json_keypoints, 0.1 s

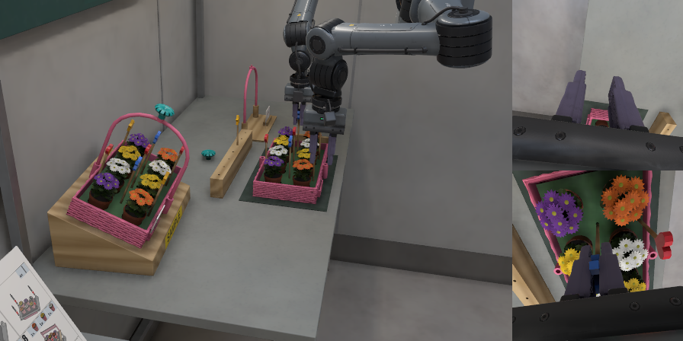R 362 -76 167, -3 2 -100, -100 0 3, 11. L 239 459 282, 0 0 -100, 100 0 0, 30. Base. Camera 154 1691 834, 17 -88 -43, -98 -21 3
{"right": {"points": [364.9, -79.0, 287.4, 377.6, -76.3, 167.1, 346.2, -76.2, 167.9]}, "left": {"points": [238.9, 459.1, 401.7, 263.9, 459.1, 281.7, 213.5, 459.1, 281.8]}, "base": [0.0, 0.0, 0.000]}

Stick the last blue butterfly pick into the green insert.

{"right": {"points": [364.8, -79.1, 282.4, 372.0, -76.3, 162.2, 351.7, -76.2, 162.7]}, "left": {"points": [238.9, 459.1, 401.7, 264.0, 459.0, 281.7, 213.6, 459.0, 281.8]}}
